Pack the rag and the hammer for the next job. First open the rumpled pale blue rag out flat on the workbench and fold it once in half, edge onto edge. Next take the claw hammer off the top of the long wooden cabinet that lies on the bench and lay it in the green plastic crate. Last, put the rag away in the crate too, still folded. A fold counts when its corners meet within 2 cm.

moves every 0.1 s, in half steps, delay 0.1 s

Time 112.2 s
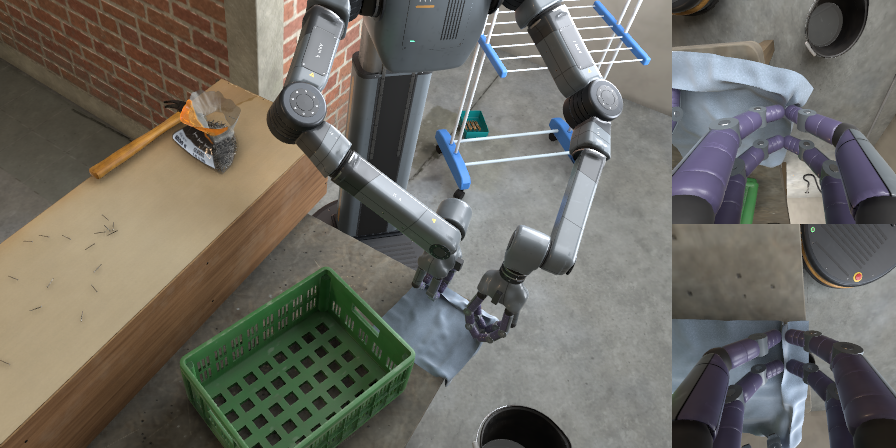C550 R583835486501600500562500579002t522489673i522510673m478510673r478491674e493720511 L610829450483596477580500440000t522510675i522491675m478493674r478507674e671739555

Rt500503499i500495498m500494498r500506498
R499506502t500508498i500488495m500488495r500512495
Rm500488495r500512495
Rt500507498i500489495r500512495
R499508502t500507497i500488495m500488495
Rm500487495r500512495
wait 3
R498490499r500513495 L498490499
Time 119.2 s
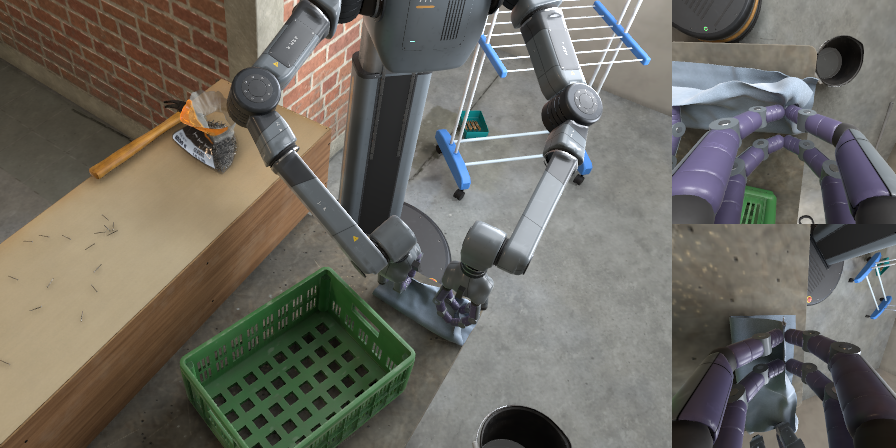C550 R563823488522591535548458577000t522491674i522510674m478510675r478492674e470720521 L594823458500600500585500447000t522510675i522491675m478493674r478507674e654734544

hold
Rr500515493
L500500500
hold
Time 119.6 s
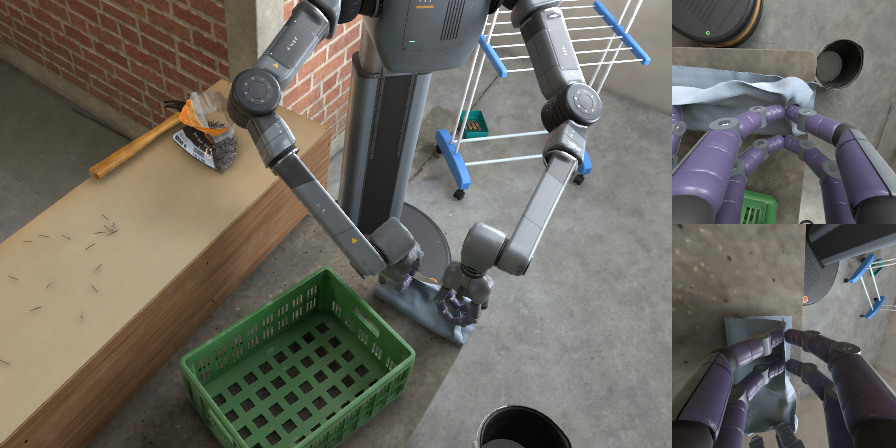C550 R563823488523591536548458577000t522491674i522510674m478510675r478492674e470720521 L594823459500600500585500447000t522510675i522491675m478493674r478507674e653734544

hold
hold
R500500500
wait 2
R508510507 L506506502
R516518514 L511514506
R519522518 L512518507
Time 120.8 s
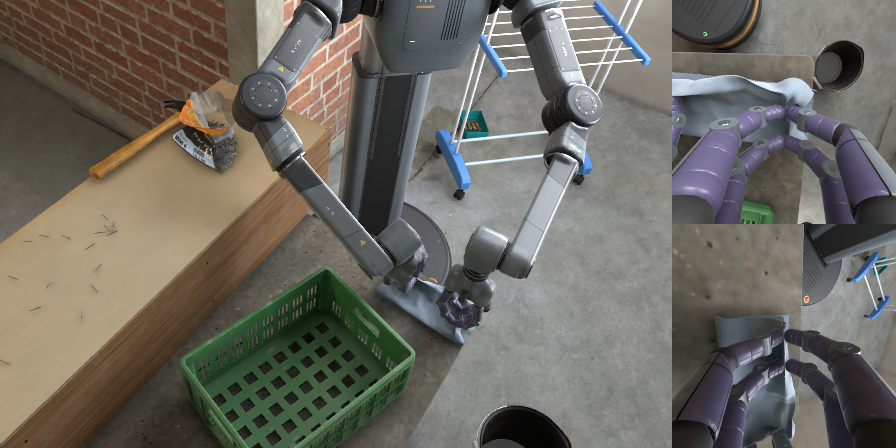C550 R566829491521592533549461578000t522491674i522510674m478510675r478492674e472721520 L597828460500600500585500447000t522510675i522491675m478493674r478507674e654735545

R497512497476500515500 L497514497
R497512497476500515500 L498514495
R499514497475500516500 L498514495
R499514497475500516500 L498514495
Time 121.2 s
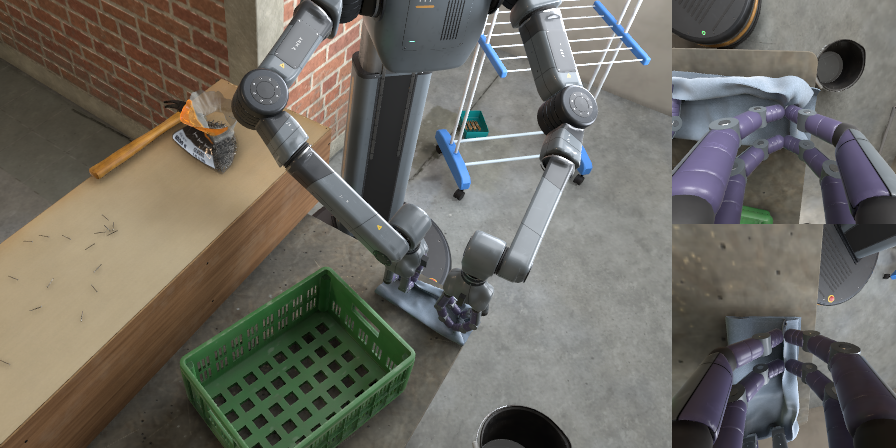C550 R565832489509599513552484584000t522491675i522510674m478510675r478492674e474717517 L596831458500600500585500447000t522510675i522491675m478493674r478507674e651736545

R499514497477500515500 L497514497
R499508497486500510500
R500502500495500502500 L500502500
hold
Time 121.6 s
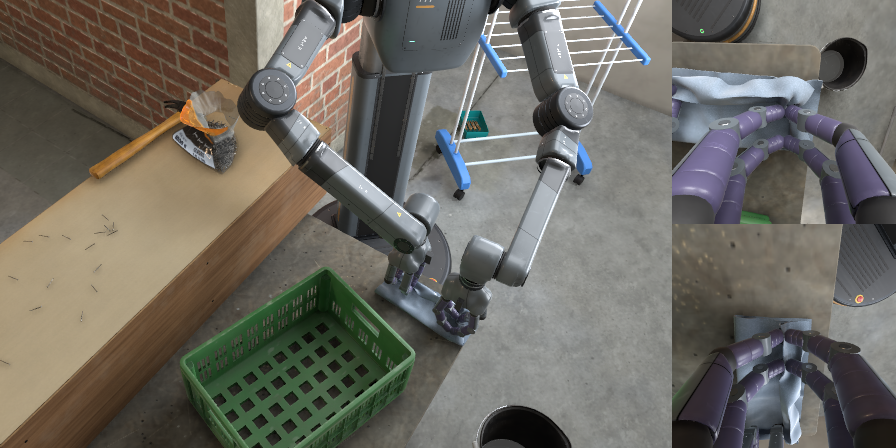C550 R565834488500600500553500585000t522491675i522510674m478510675r478491675e477716515 L595833458500600500585500447000t522510675i522491675m478493674r478507674e649737544

hold
hold
hold
L501500498
hold
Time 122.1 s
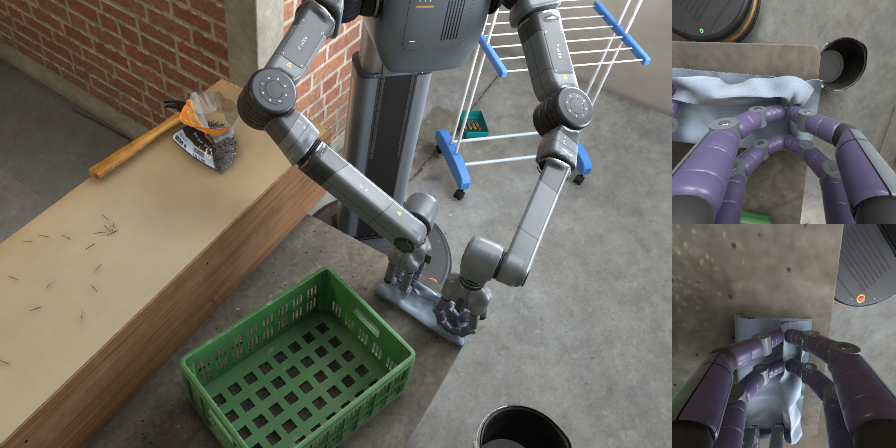C550 R565834488501600500553500585000t522491675i522510674m478510675r478491675e477716515 L596833458500600500585500447000t522510675i522491675m478493674r478507674e649737544

L501500498
hold
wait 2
L500502500
R500502500
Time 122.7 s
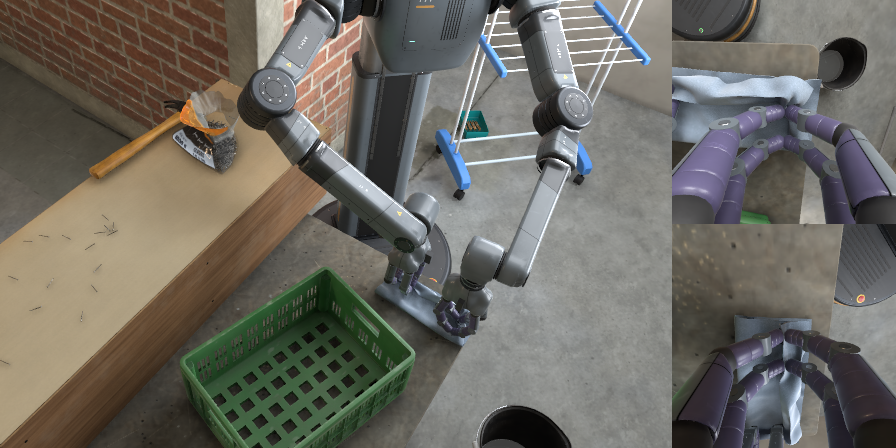C550 R565834488501600500553500585000t522491675i522510674m478510675r478491675e477716515 L596833457500600500585500447000t522510675i522491675m478493674r478507674e649737544

L500504500
L500504500
Rt500508496i500486494m500486494r500514494 Lt500490496i500514494m500512495r500488495
Rt500503498i500493497m500493497r500506497 L500498500t500496498i500507497m500505498r500495498
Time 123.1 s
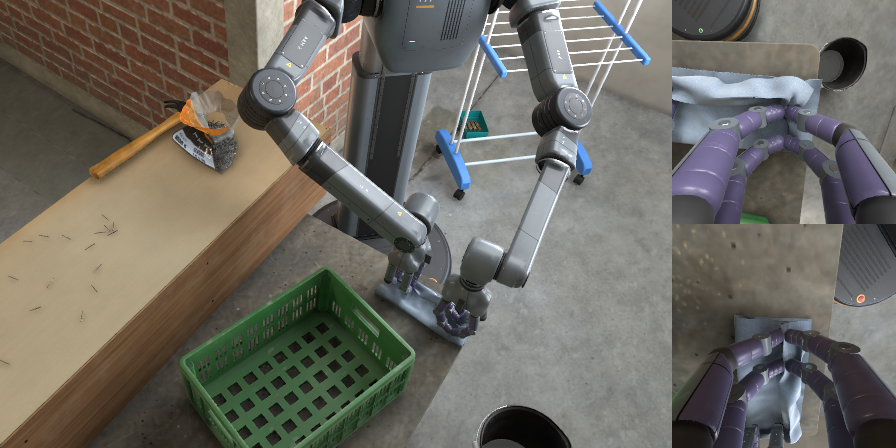C550 R565834488501600500553500585000t522491675i522510674m478510675r478491675e477716515 L596834457500600500585500447000t522510675i522491675m478493674r478507674e649737544

Rt500497500i500501500m500501500r500498500 L500496500t500502500i500498500m500497501r500504501
Rt500495501i500505501m500504501r500495501 Lt500504501i500495501m500494502r500506502
Rt500495502i500505502r500494502 Lt500504501i500495501
Ri500506502m500505501
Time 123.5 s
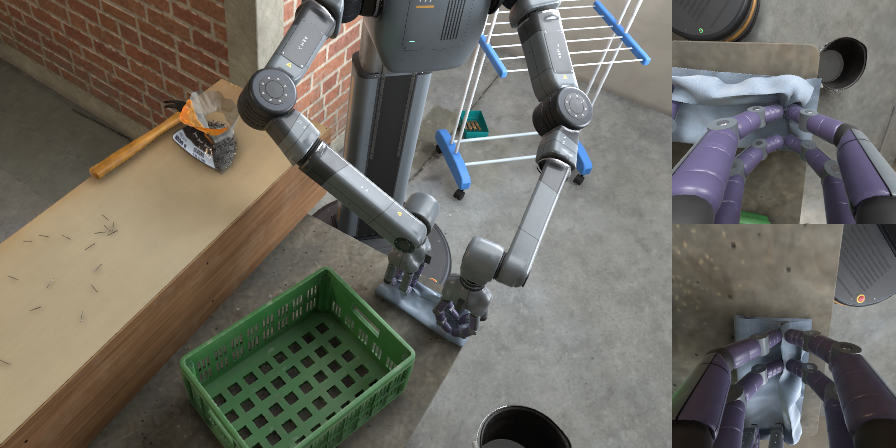C550 R565835488501600500553500585004t522488675i522511674m478512675r478488675e477716515 L596834457500600500585500447006t522513676i522488676m478488676r478512676e649737544

R500502500t500492501i500511502m500509501r500492501 Lt500505500i500495500m500494500r500506500
Rt500492501i500511502m500507501r500492501 L500502500t500504500i500496500r500505500
Rt500492501i500509502m500506501r500492501 L500504500
Ri500507502 L500504500
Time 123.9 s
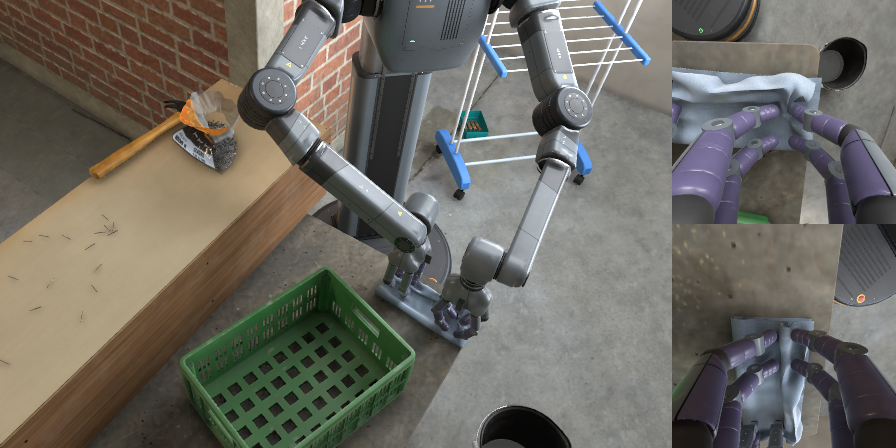C550 R565834488501600500553500585019t522481676i522519676m478519676r478482676e477716515 L596834457500600500585500447015t522518676i522483676m478483676r478517676e649737544

Rt499491500i500511501m500508500r500490500 L500504500t500504500i500495500m500495500r500505500
Rm500508500 L500504500t500505500m500496500
Rt500493500i500510501m500507500r500492500 L500504500t500505500r500506500
Rt500498500i500502500m500501500r500499500 Lt500504501r500505501
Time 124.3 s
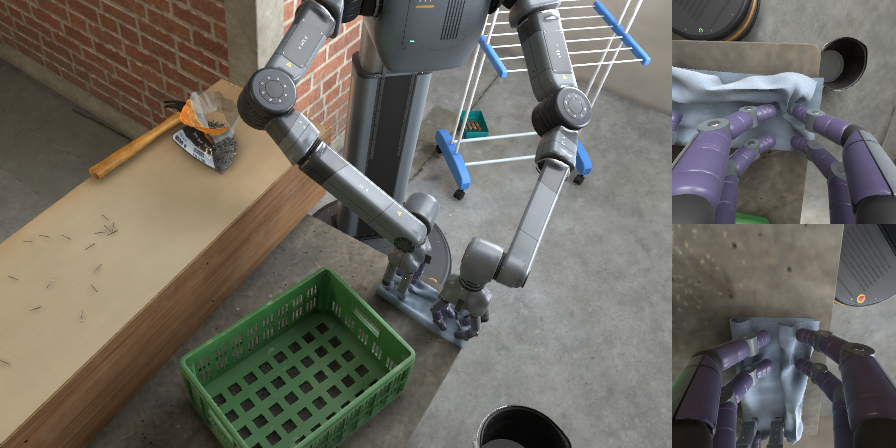C550 R565834488501600500553500585034t522472676i522526676m478526676r478473676e477716515 L596834457500600500585500447021t522520675i522480675m478480675r478519675e649737544

R500502500t500507499i500491498m500491498r500510498 Lt500504501m500498501r500505501
Rt500513497i500483495m500483495r500518495 Li500498501m500497501
Rt500514496i500480494m500481494r500520494 Lr500505502
R502502501t500510497 Li500498501m500497501
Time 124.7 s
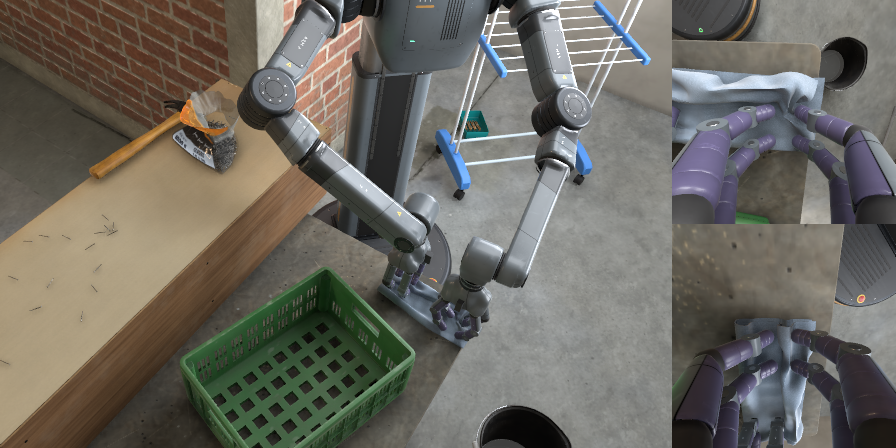C550 R565835488501600500553500585009t522484673i522511672m478511672r478488672e477716515 L595834457500600500585500447023t522522675i522479676m478480675r478521675e649737544

R502502501t500503500i500496500m500496500r500504500 Lt500503501m500497501
R500502500t500499502i500502503m500500502r500499502 Li500498501m500497501
R500502500i500504503m500502502r500498502
R500504500m500502502r500498502 Li500498501m500497501
Ri500503502r500498502 Lt500501502r500505502
Rt500498501m500502501r500498501 Li500497501
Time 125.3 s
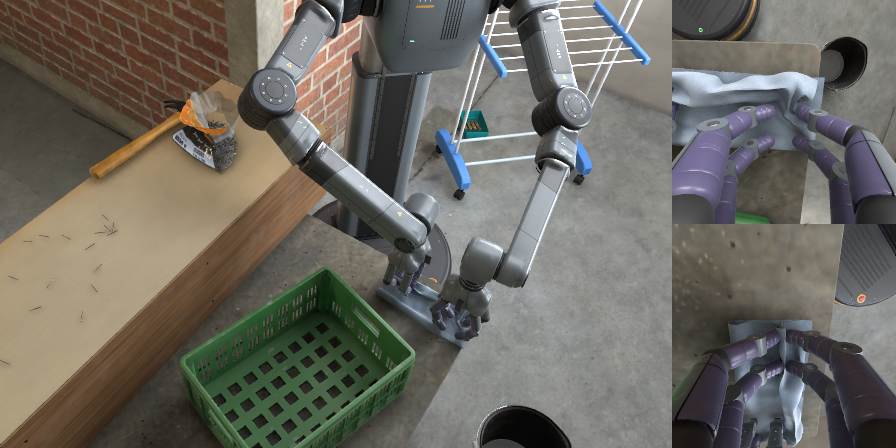C550 R565835488501600500553500585005t522486674i522511674m478511674r478489674e477716515 L595834457500600500585500447025t522523676i522479676m478478676r478522676e649737544

Ri500503501m500502501r500497501 Lt500501501i500497500
Rt500498502i500503501 Lt500501500i500498500m500499500r500503501
Rt500497502m500502501r500497501 Li500499500m500501500
Ri500503501 Lt501500500r500503500
Ri500502501r500498501 Lr500502500
R500496500i500502501m500502501 L502496501i500501500
R500478500r500498501 L502478501
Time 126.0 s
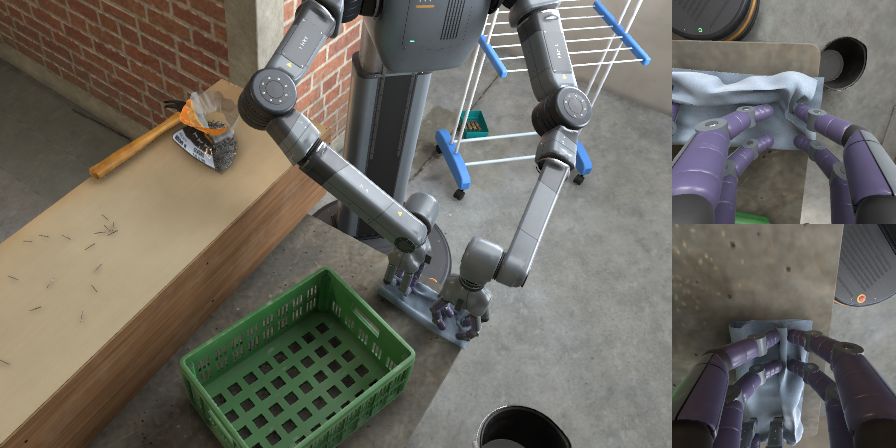C550 R565834488500600500553500585009t522485675i522513675m478513675r478486675e477716515 L596834458500600500585500447026t523522677i522477676m478478676r478523676e649737544

R501462498 L500460500r500501500
R500454500t500497501i500506501m500506501r500494501 L500452500t499499500r500498500
R497450503499498502500t500493501i500510501m500510501r500491501 L506452500t499500500i500499500m500499500r500499500
R488444504499494502500t500493500 L515454499
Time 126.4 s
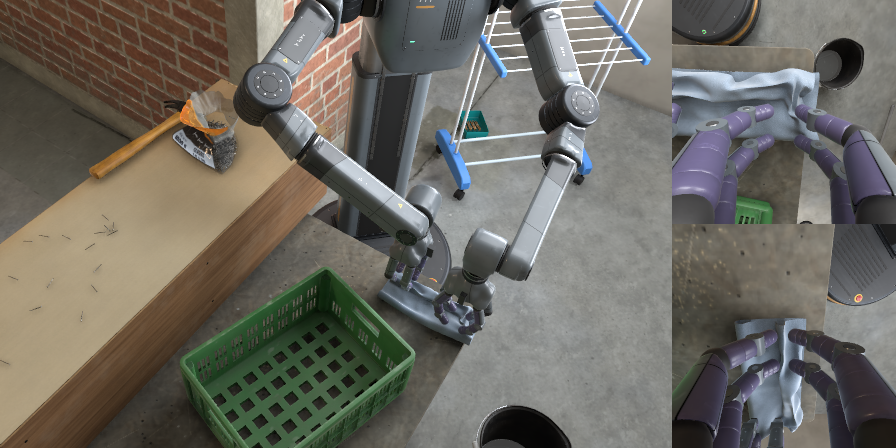C550 R564825489500600499553500585019t522481676i522518676m478518676r478481676e474712516 L596824457500600500585500447025t522522677i522478676m478478676r478523676e653734544

R478434503500486500500t500494500i500507500m500507500r500494500 L527452497t500504500i500496500m500496500r500503500
R461422507502478501500 L540446495
R452412510502472501500t500497500i500503500m500503500r500496500 L551442495t500506500i500494500m500494500r500506500
R450408510500472500500i500502500m500502500e445458535 L553444496
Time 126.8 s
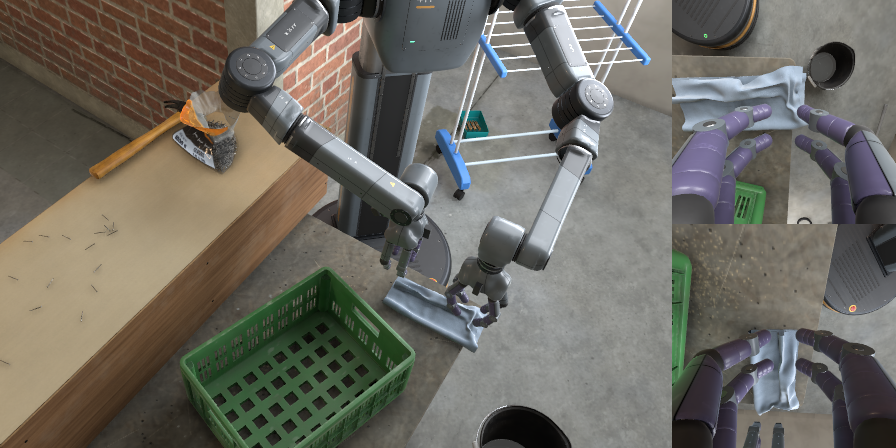C550 R557808490500600499539501592032t522474676i522525676m478525676r478475676e463704522 L604813456500600500585500447034t522527677i522474676m478474676r478526676e661729545

R450410510502472501500t500497500i500503500m500503500r500497500e446460538 L551444493t500506500i500494500m500494500r500506500
R450412510502472501500e446464542 L551446495t500505499m500495499r500505499
R445416510501472503500t500498500i500503500m500503500r500497500e447474547 L553448494t500506499i500494499m500494499r500506499
R442416509501472503500r500498500 L554444492t500505500i500495500m500495500r500505500
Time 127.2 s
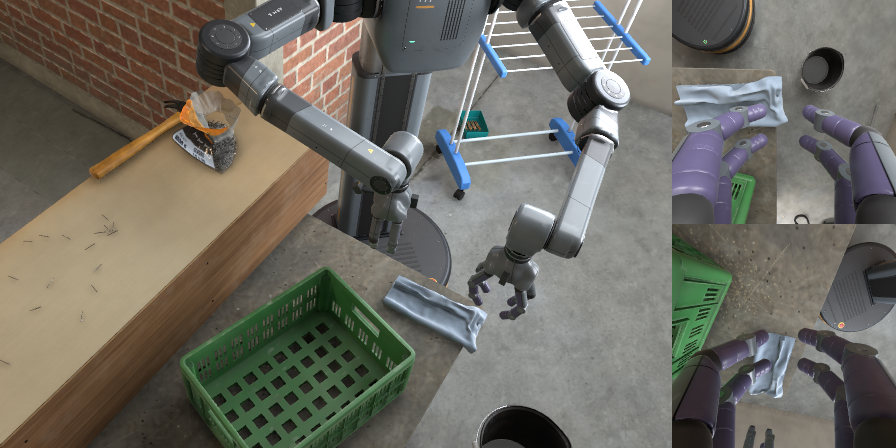C550 R547791492501600499521501598037t522472676i522528676m478528676r478472676e453698529 L614802455500600500585500447045t522533676i522468676m478468676r478532676e667726546

R435422510502472501500 L551448495t500506500i500493500m500494500r500507500
R430426511502472501500 L549448494m500495500
R425432513501472503500 L536460496
R422438516501474503500 L516482497
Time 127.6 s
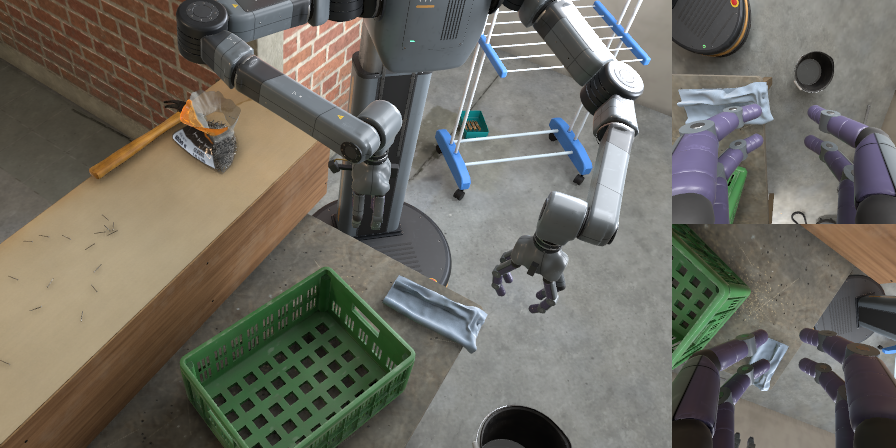C550 R530773495501600499497501600039t522471676i522529676m478529676r478471676e439694547 L626790454500600500585500447059t522539676i522461676m478461676r478539676e674720548

R419440518502474501500
R417440517502474501500
R415440516501474503500
R415440516501474503500
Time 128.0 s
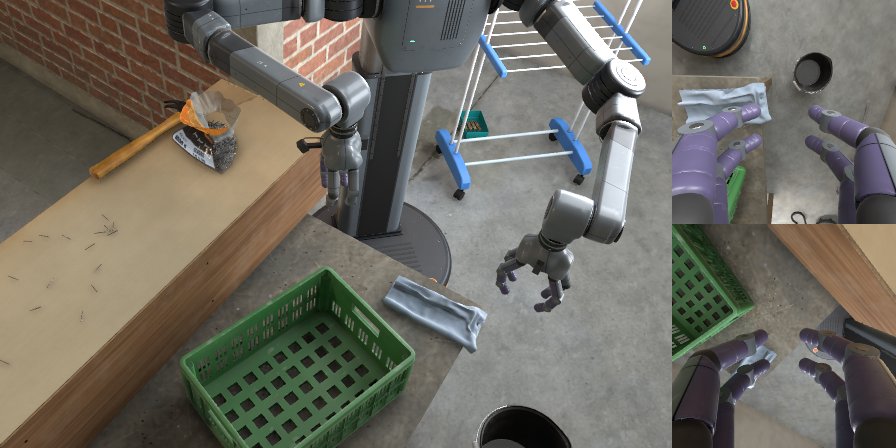C550 R512759499501600499478502598039t522471676i522529676m478529676r478471676e430696566 L626790453500600500585500447059t522539676i522461676m478460676r478540676e674720548

R416440514501474503500
R415442516503474503500e486520567
R415446518504474501500
R413450522502474501500 L500498500
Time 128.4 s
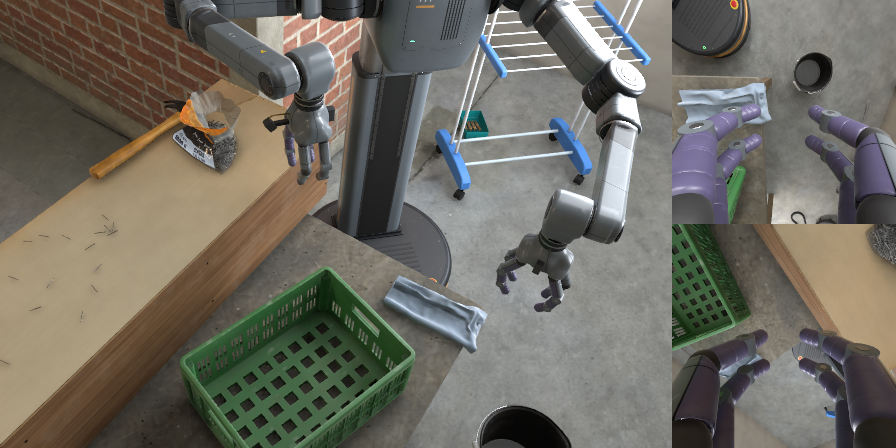C550 R494747502501600499459501591039t522471676i522529676m478529676r478471676e426700582 L626790453500600500585500447059t522539676i522461676m478460676r478540676e674720548

R411456528501474503500
R411462534501476503500
R412468538502478501500e500510577
R412476543502478501500e504488589
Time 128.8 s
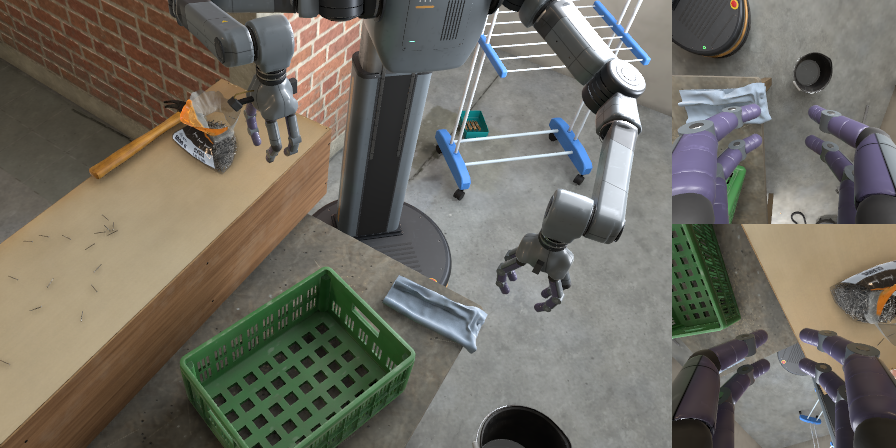C550 R475738510501600499443501582039t522471676i522529676m478529676r478471676e426704599 L626790453500600500585500447059t522539676i522461676m478460676r478540676e674720548

R411484547501478503500e509470593
R410488550499478502500e517458602
R412492555502478501500e524452600 Le500502500
R415492554500478500500e533444593
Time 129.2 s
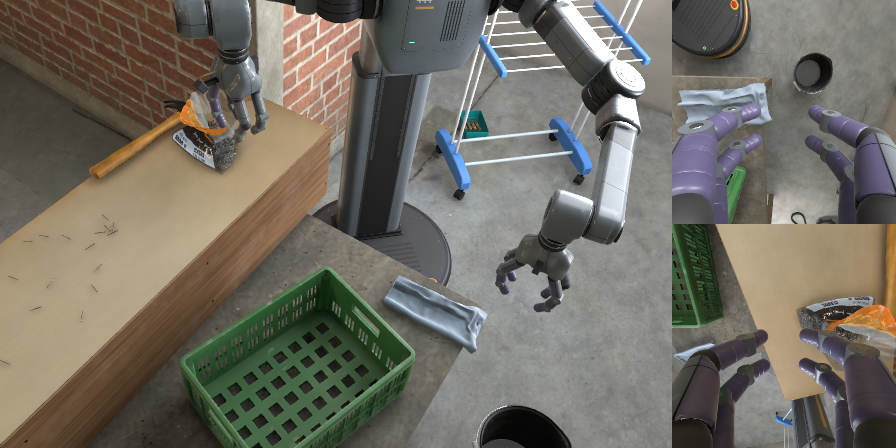C550 R456735521501600500430501571039t522471676i522529676m478529676r478471676e430695621 L626790453500600500585500447059t522539676i522461676m478460676r478540676e674720548

R417498553501482503500e531468584
R424500551499486502500
R430504551500490500500
R432508554502490501500
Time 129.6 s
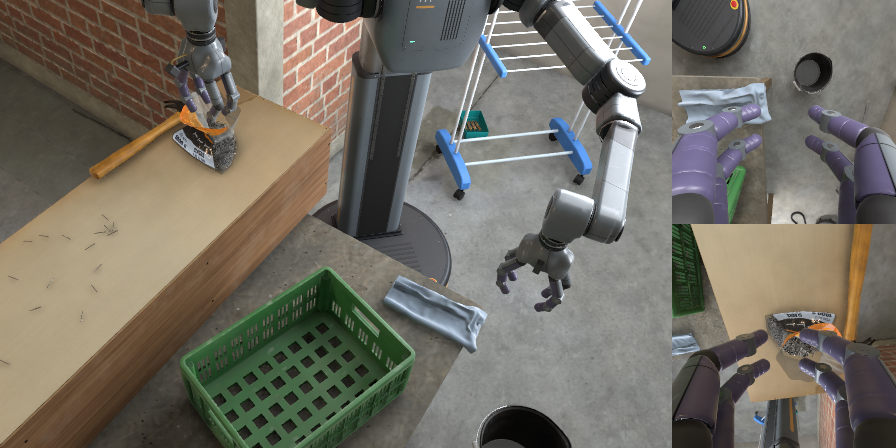C550 R441735531501600499422501563039t522471676i522529676m478529676r478471676e436692634 L626790453500600500585500447059t522539676i522461676m478460676r478540676e674720548

R433508557502490501500
R435510557500490500500e531512545
R444508550499492502500e525524537
R456508539501494503500e514540520 Le500498500
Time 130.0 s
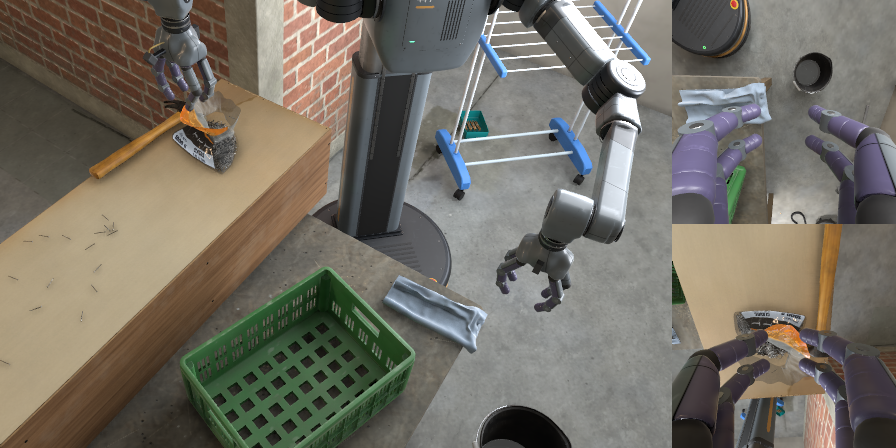C550 R425737545501600499417501556039t522471676i522529676m478529676r478471676e444695647 L626790453500600500585500447059t522539676i522461676m478460676r478540676e674720548

R463506531502494501500e506568506
R465506528502494501500e502592490
R476504519e500570487
hold
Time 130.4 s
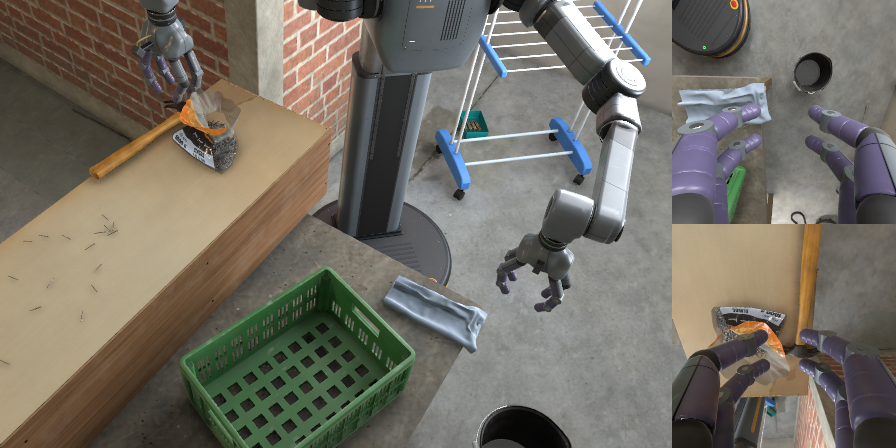C550 R418739551501600499415501553039t522471676i522529676m478529676r478471676e445711647 L626790453500600500585500447059t522539676i522461676m478460676r478540676e674720548

hold
hold
R502500501500500500500
R498502499 L497502501t500497500i500503500m500502500r500498500
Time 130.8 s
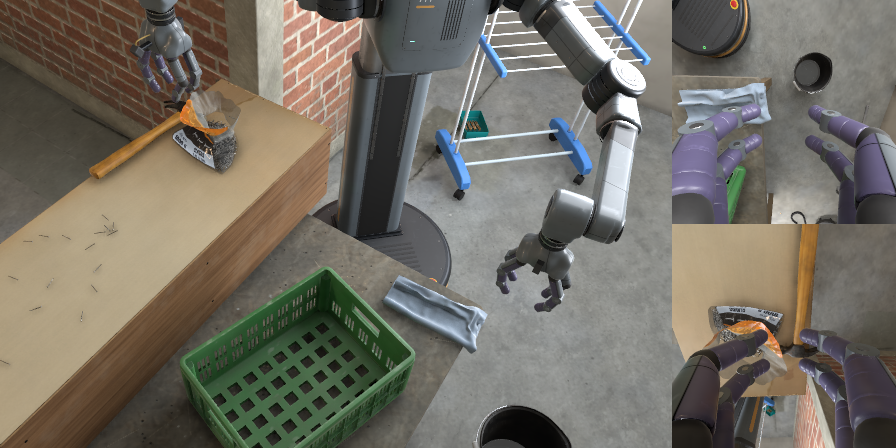C550 R418739551500600500415500553039t522471676i522529676m478529676r478471676e445711647 L626790453500600500585500447059t522539676i522461676m478460676r478540676e674720548

R487508500499502497500 L472514513i500504499m500504499r500496499
R477514500498504493500i500499500m500499500r500501500e498490499 L443530528t500498500i500502500m500501500r500499500
R470520500499504491500e497476501 L425540537t500496500i500504500m500504500r500496500
R467522499500504489500t500501500e497466503 L423542538t500498500i500502500m500502500r500499500
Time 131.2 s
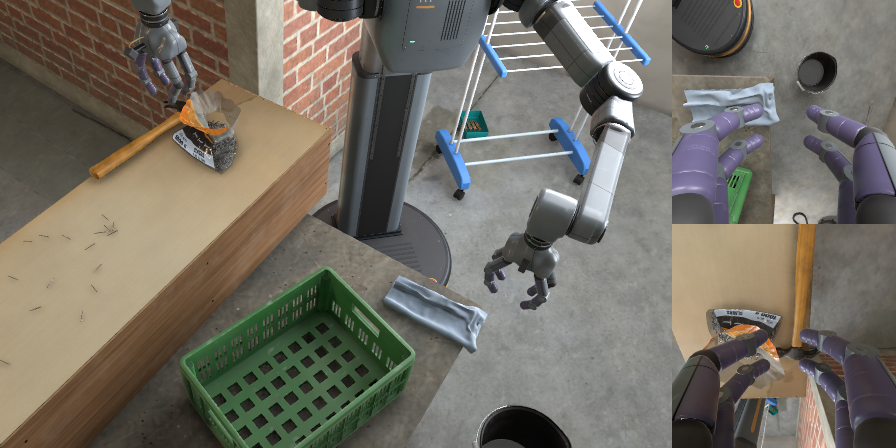C550 R415741551504600499416504555039t522471676i522529676m478529676r478471676e445710647 L618794457500600500585500447054t522537676i522464676m478463675r478537675e673722548

R467522497499504491500i500499500m500499500r500501500e497462503 L423544538t500494499i500508499m500508499r500492499
R469520497497504490500t500502500i500499500m500499500r500501500e496458501 L425542537t500495500i500505500m500504500r500496500
R470520500497504490500i500499500m500499500r500501500 L425542537t500495500m500504500r500496500
R470518500499504491500i500499500m500499500r500501500 L425540537t500496501i500504501m500503501r500495501
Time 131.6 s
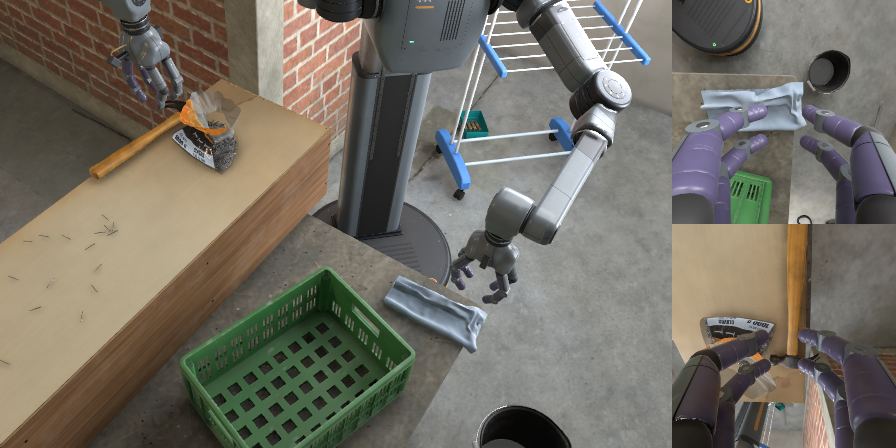C550 R407746551513599498419511557036t522473676i522528676m478528676r478472676e443701646 L599805467500600500585500447041t522530676i522470676m478469675r478532675e668729548

R473520499499504491500i500499500m500499500r500501500 L425540537t500495500i500504500m500504500r500496500
R475526499499504491500 L423542538t500495500i500505500m500506500r500494500
R481526500498504495500 L425544537t500494500i500505500
R490526498 L430544534t500495500i500505500m500504500r500496500
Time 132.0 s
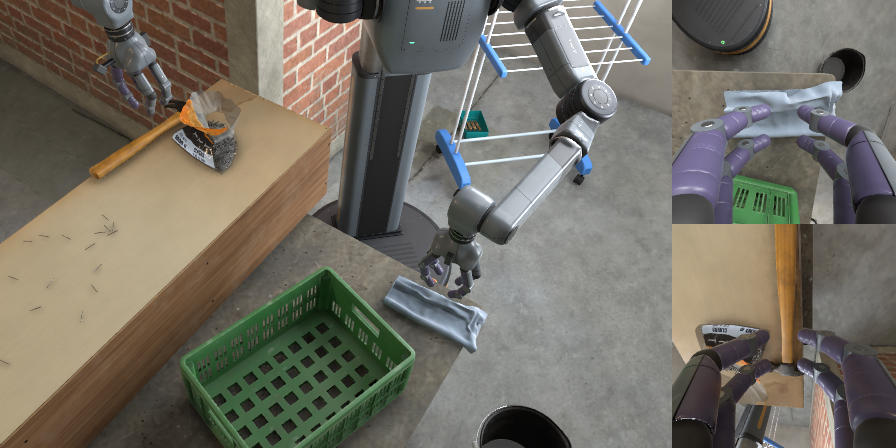C550 R402752550519598497421517559035t522473676i522527676m478527676r478473676e442702644 L583814475500600500585500447029t522524676i522475676m478474675r478526675e660734546

R498528499498502499500 L444542526t500496500i500505500m500504500r500496500
R502530501 L458538521m500504501r500496501
R502530501497500501500e505516504 L471534515m500504500r500496500
R504532499 L479534512t500497499i500504499m500503499r500497499
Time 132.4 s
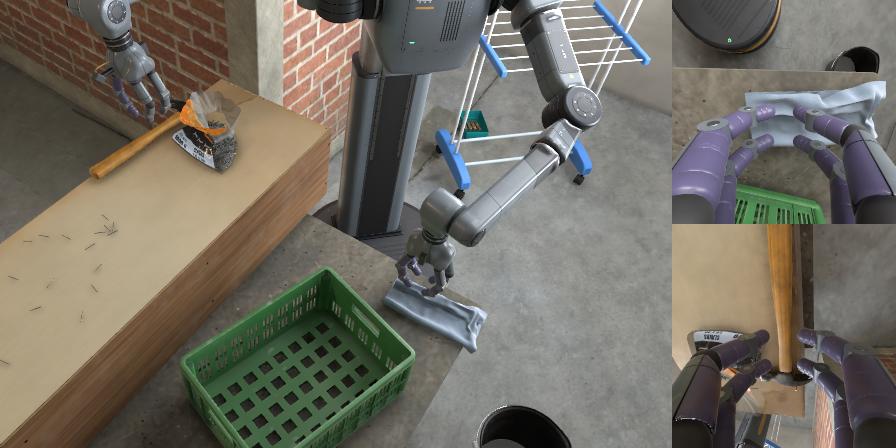C550 R402758550519598496422518560035t522473676i522527676m478527676r478473676e442704644 L573823480500600500585500447021t522520676i522480676m478479676r478521676e654738546

R508532501 L484538509t500499500i500501500m500502500r500498500
R510534502499500502500 L484538509t500501500
R508532501 L487536506
R506532502497500501500 L487534506t500501500
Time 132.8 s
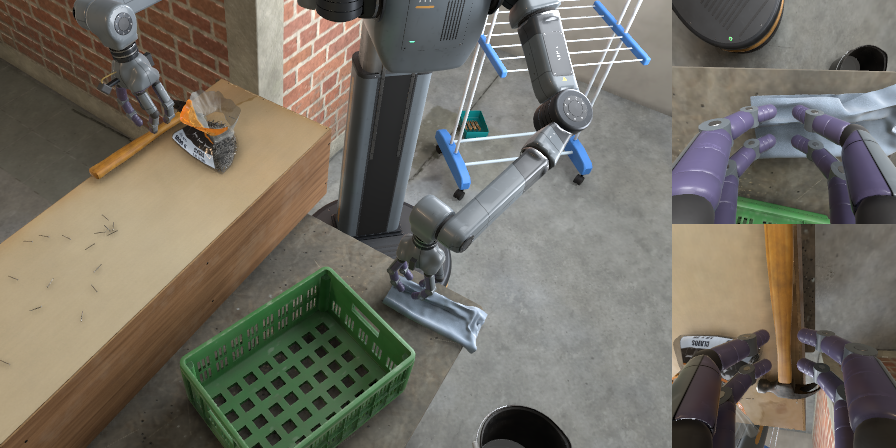C550 R403766550518598495422517560035t522473676i522527676m478527676r478473676e444706646 L569831482500600500585500447019t522520676i522481676m478480676r478520676e650741547

R506532502497500501500e508516507 L492522505
R506532500e505496508
R504520499e501482504 L500500500
hold
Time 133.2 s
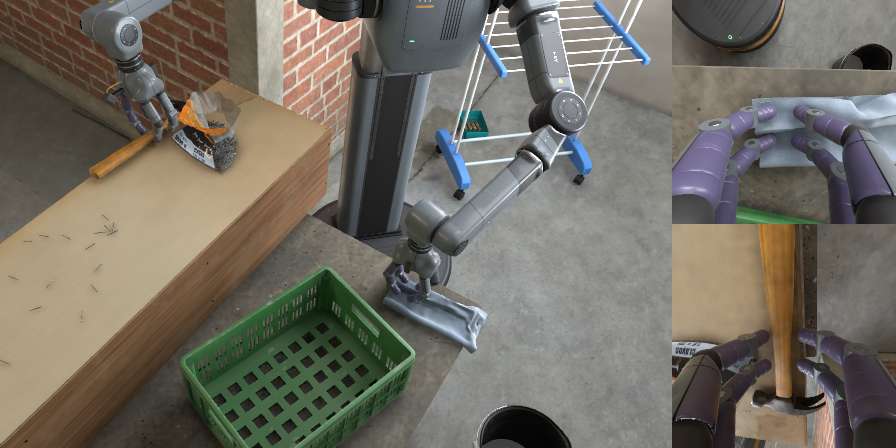C550 R404772550518598494421517559034t522473676i522526675m478527676r478473676e444705647 L568834482500600500585500447020t522520676i522481676m478480676r478520676e649742547

R502502501
Li500499500
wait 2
L500502500
L500504500
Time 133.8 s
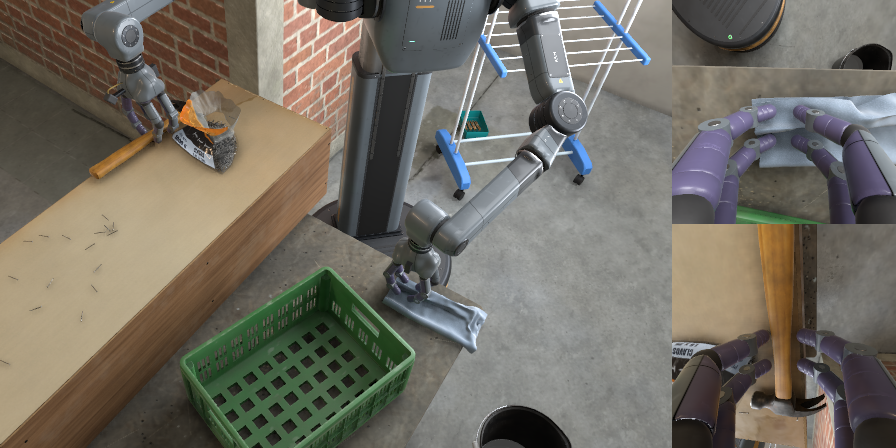C550 R404772550517598494421517559034t522473676i522526675m478527676r478473676e445705647 L568834482500600500585500447020t522520676i522481675m478480676r478519676e649742547

Ri500502501 L500504500
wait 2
L492504505i500499501
L481504510
L476504515
Ri500502502 L473504516
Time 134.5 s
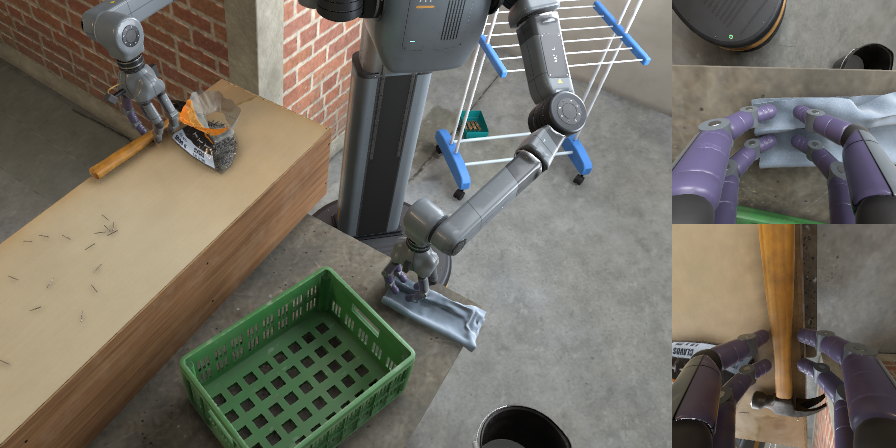C550 R404772550517598494421517559034t522473676i522526676m478527676r478473676e445705647 L566834484500600500585500447019t522520676i522481676m478481676r478519676e647742547

L471504515m500499500r500501500
L472504513t500499501i500498501
L474504514
Ri500503501 L474504514i500497501
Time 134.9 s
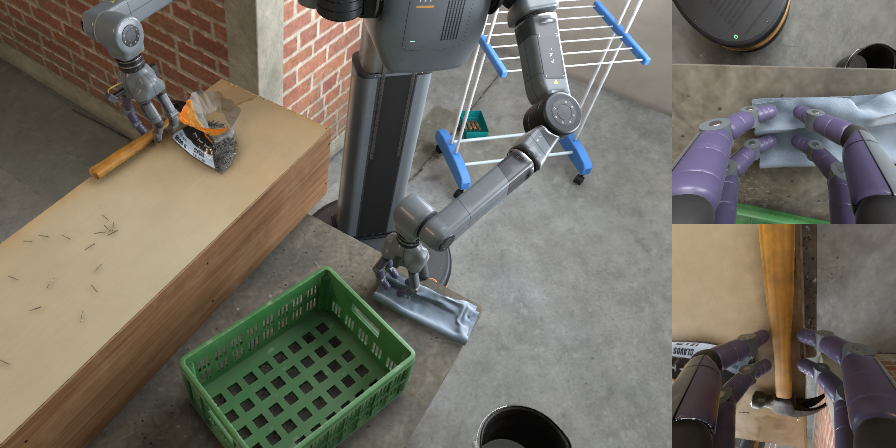C550 R404771550517598494421517559034t522473676i522526676m478527676r478473676e445705647 L560834487500600500585500447019t522520676i522482676m478481676r478520676e644743546

L481504510
L492504505
Lr500499500
Lt500500499
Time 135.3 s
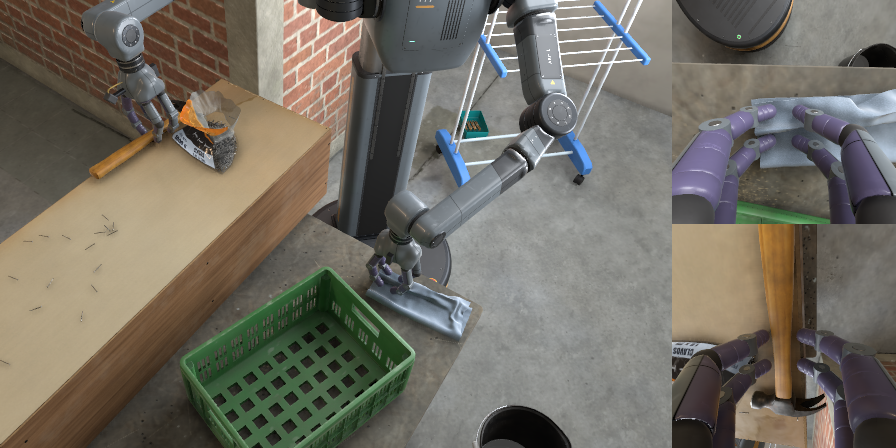C550 R404772550517598494421517559034t522473676i522526676m478527676r478473676e445705647 L557834488500600500585500447019t522519677i522481676m478480676r478520676e643743546

L500500500500500500500
Ri500504500 L500484500
L500466500
L500454500i500500499
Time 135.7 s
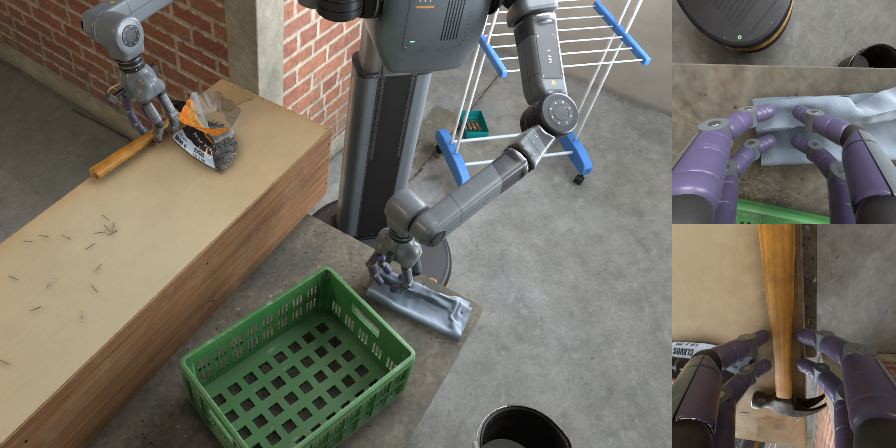C550 R404772550517598494421517559034t522473676i522526675m478527676r478473676e445705647 L557830488500600500585500447021t522519676i522479676m478480676r478519676e644742546

L501452498i500501499
L510458489
L526468482i500501500
Ri500504502 L548482468
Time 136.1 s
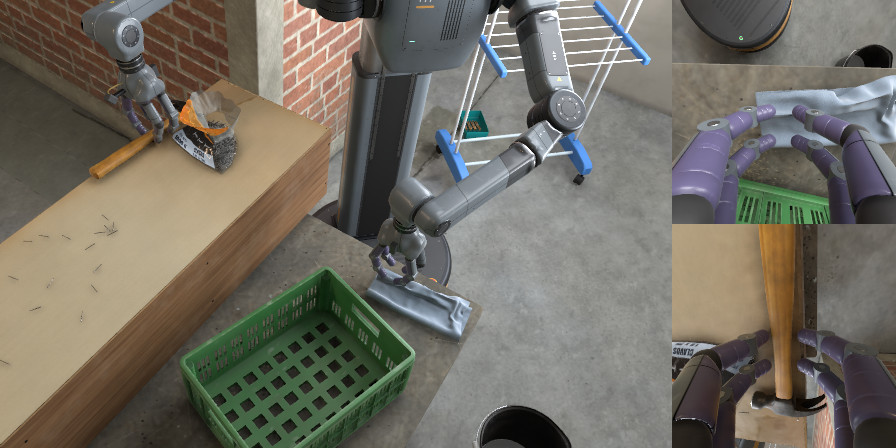C550 R404772550517598494421518559034t522473676i522527675m478527676r478473676e445705647 L560822486500600500585500447020t522519676i522480676m478480676r478519676e647738545

L566494454
L574502448
L575504446
L572502447
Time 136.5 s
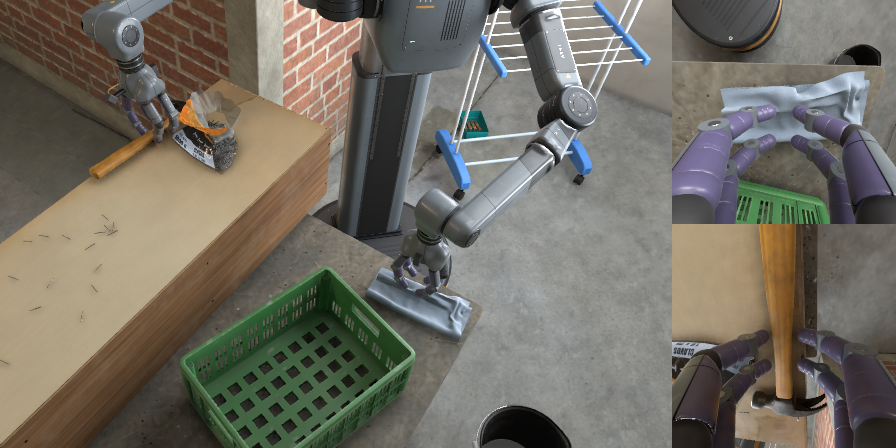C550 R404772550517598494421517559035t522473676i522527676m478527676r478473676e445705647 L575821476500600500585500447019t522519676i522481676m478480676r478519676e653736545

L574500448
L574500448
L571502449
L548502466
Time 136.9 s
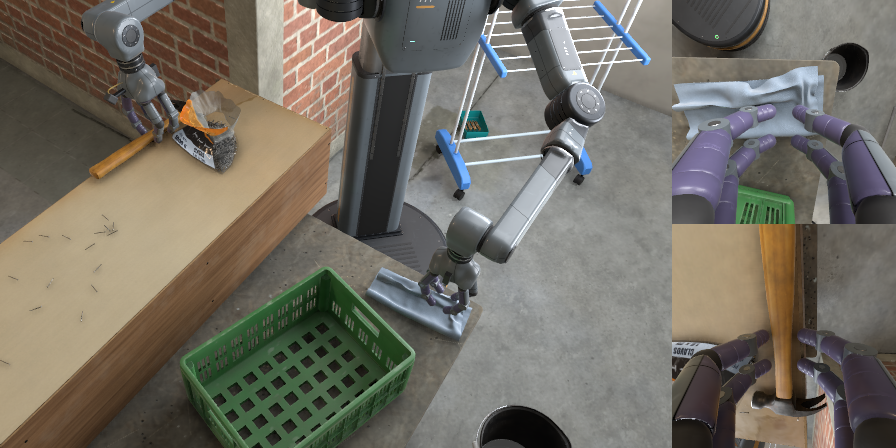C550 R404772550517598494421517559035t522473676i522527676m478527676r478473676e445705647 L591821464500600501585500447019t522519676i522481676m478480676r478519676e656734545

L517502487
hold
hold
hold
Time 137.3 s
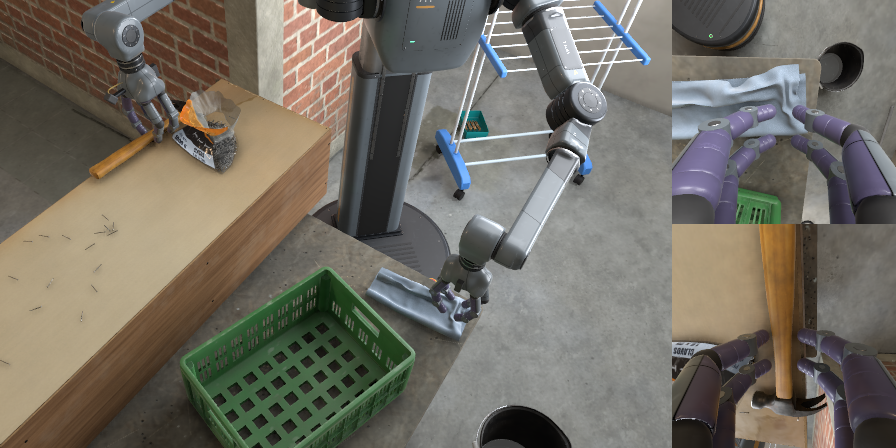C550 R404772550517598494421517559034t522473676i522527676m478527676r478473676e445705647 L593822462500600500585500447019t522519676i522481676m478480676r478519676e656734545

hold
L491506484t500503500i500498500m500498500r500503500
L480514467t500505500i500495500m500496500r500505500
L474518461
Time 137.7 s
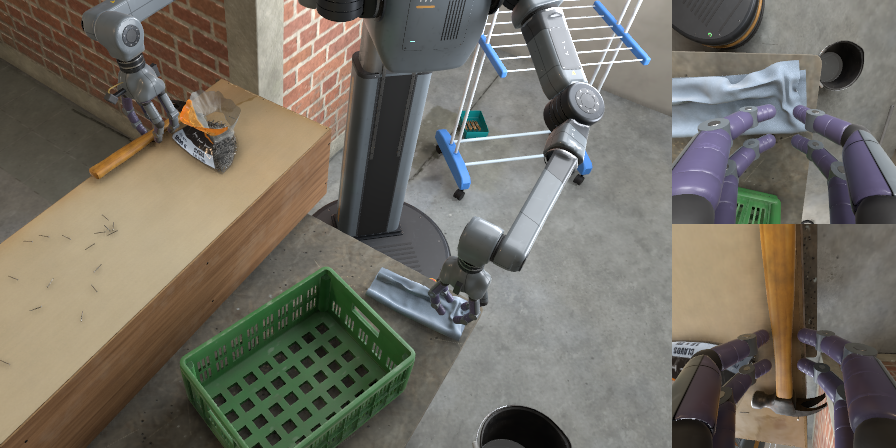C550 R405772550517598494421517559035t522473676i522527676m478527676r478473676e445705647 L591823459500600500585500447024t522522676i522479676m478478676r478521676e651734543

L473518463t500504500i500496500m500496500r500504500
L478518467
L484518473497498501500
L491518484i500499500
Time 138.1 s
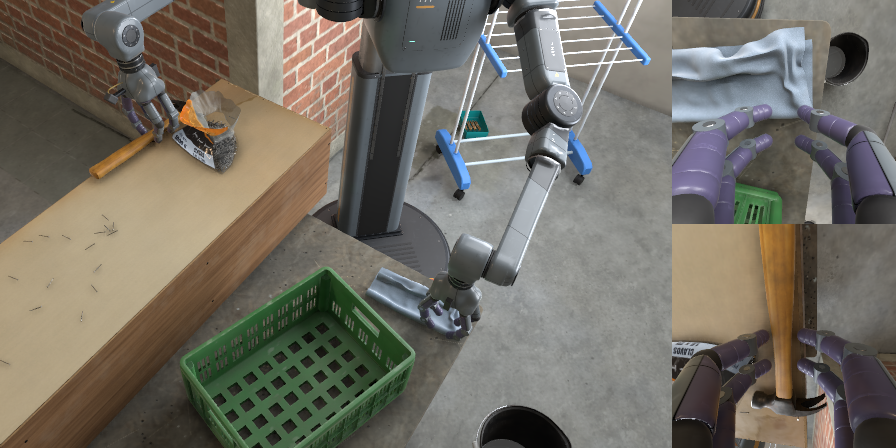C550 R404772550517598494421517559034t522473676i522527676m478527676r478473676e445705647 L586827452500600501585501448031t522526676i522475676m478475676r478525676e638733540

L496520492498500499500
L496518494
L495514492
L493510491
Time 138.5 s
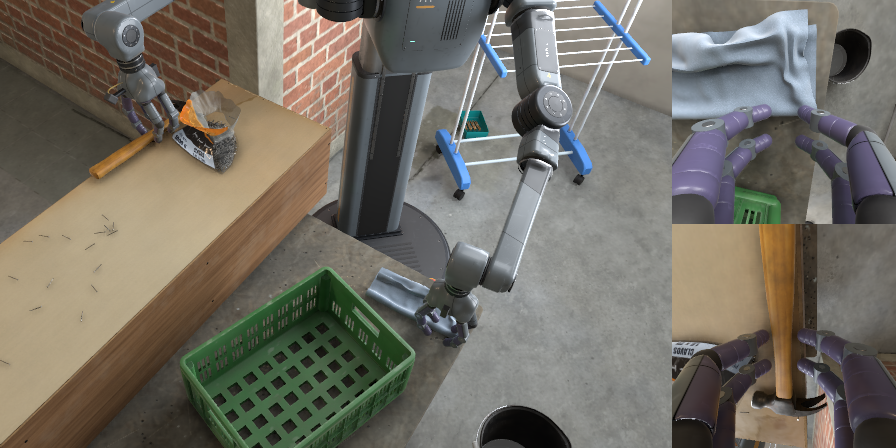C550 R405772550517598494421517559035t522473676i522527676m478527676r478473676e445705647 L585831450500600500585500448032t522526676i522474676m478475676r478525676e633733540

L493508489
L493510491
L496510492
L496510492
